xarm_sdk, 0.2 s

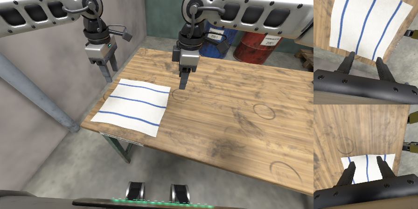R 452 -71 187, -1 0 -100, -100 7 1, 56. L 479 193 184, 0 0 -100, -100 7 0, 56. Base. Head 3 52. Camera 116 4 462, 62 3 -78, 5 -100 0
right.set_servo_cartesian([451.7, -71.0, 186.9, 179.7, 0.0, -94.1])
right.set_gripper_position(434)
left.set_servo_cartesian([479.2, 193.3, 184.1, 179.9, 0.0, -94.2])
left.set_gripper_position(434)
base.move(0.0, 0.0, 0.0)
head.move(2.9, 51.5)

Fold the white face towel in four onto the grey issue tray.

right.set_servo_cartesian([455.9, -47.2, 154.3, 180.0, 0.0, -95.7])
left.set_servo_cartesian([490.3, 211.4, 152.1, 179.9, -0.1, -95.4])
base.move(0.1, 0.0, 0.0)
head.move(2.7, 51.5)
